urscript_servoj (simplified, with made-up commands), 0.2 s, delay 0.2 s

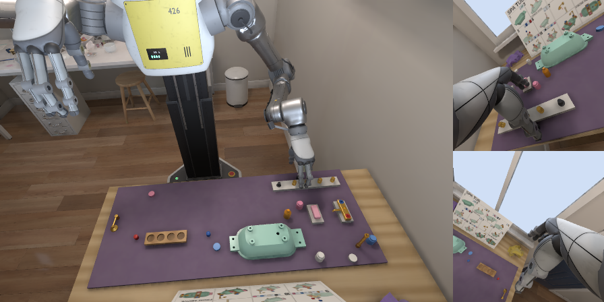R joints 96 55 -52 107 -103 100 -111, 555 -90 568, 0 0 -100, 100 0 0, 104, tips 9 -10 133, 25 112 135, 7 113 135, -11 113 131. L joints -21 34 -7 127 9 -61 33, 419 419 88, 7 1 -100, -98 -17 -8, 104, tips 9 9 133, 26 -111 135, 6 -112 135, -11 -43 71. Torso joints 841. Base. Camera 947 163 780, -69 1 -72, 6 100 -5
right: servoj([1.6692, 0.9640, -0.9135, 1.8659, -1.8047, 1.7428, -1.9382])
right: rq_move(0)
right: set_thumb([0.009, -0.010, 0.133])
right: set_index([0.025, 0.112, 0.135])
right: set_middle([0.007, 0.113, 0.135])
right: set_ring([-0.011, 0.113, 0.131])
left: servoj([-0.3750, 0.6021, -0.1220, 2.2181, 0.1542, -1.0725, 0.5805])
left: rq_move(0)
left: set_thumb([0.009, 0.009, 0.133])
left: set_index([0.026, -0.111, 0.135])
left: set_middle([0.006, -0.112, 0.135])
left: set_ring([-0.011, -0.043, 0.071])
set_torso([0.841])
set_base([0.000, 0.000, 0.0000])

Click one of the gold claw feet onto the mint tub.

left: servoj([-0.3766, 0.5937, -0.1266, 2.1987, 0.1468, -1.0530, 0.5758])
left: rq_move(74)
left: set_thumb([0.012, -0.008, 0.134])
left: set_index([0.026, -0.095, 0.136])
left: set_middle([0.006, -0.095, 0.135])
set_base([0.000, 0.000, -0.0005])
